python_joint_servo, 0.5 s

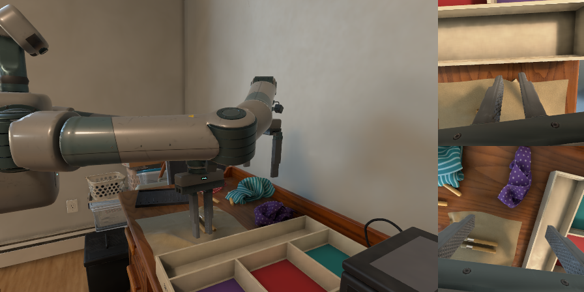R joints 91 34 -71 78 -93 109 -136, 700 -261 202, 0 0 -100, 0 -100 0, 128. L joints 85 -21 -86 76 83 -89 8, 461 -309 66, 0 -10 -99, -100 -3 0, 28. Torso joints 581. Base. Camera 158 -876 423, 52 84 -18, 85 -52 2
right.servo_j([1.590, 0.594, -1.237, 1.361, -1.632, 1.910, -2.382])
right.gripper.move(0.128)
left.servo_j([1.478, -0.361, -1.499, 1.321, 1.442, -1.546, 0.134])
left.gripper.move(0.028)
torso.move(0.581)
base.move(0.000, 0.000, 0.000)

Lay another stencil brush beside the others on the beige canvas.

left.servo_j([1.433, -0.366, -1.535, 1.297, 1.410, -1.514, 0.103])
